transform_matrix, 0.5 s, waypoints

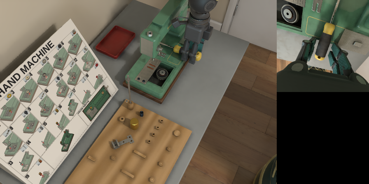R 757 -123 74, -1 1 -100, -22 -97 -1, 50. Base. Camera 727 605 840, 17 -54 -82, -96 -29 -1
matrix: 0.975 -0.223 -0.008 0.757 -0.223 -0.975 0.012 -0.123 -0.011 -0.010 -1.000 0.074; gripper: 0.050
base: 0.000 0.000 0.000

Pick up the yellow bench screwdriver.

matrix: 0.975 -0.220 -0.004 0.751 -0.220 -0.975 0.010 -0.122 -0.007 -0.009 -1.000 0.089
